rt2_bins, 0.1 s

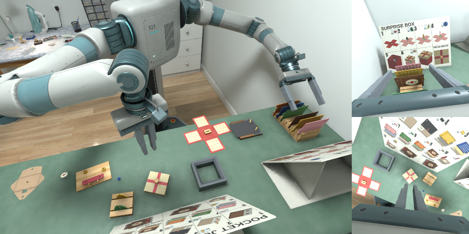R 513 -407 260, 1 -2 -100, -21 -98 2, 18. L 775 254 157, 76 -45 -47, -50 -86 0, 128. Base. Camera 804 -549 707, -52 46 -72, 70 71 -4

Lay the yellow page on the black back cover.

0 128 128 128 128 128 128 219 130 128 125 128 127 128 0 128 128 128
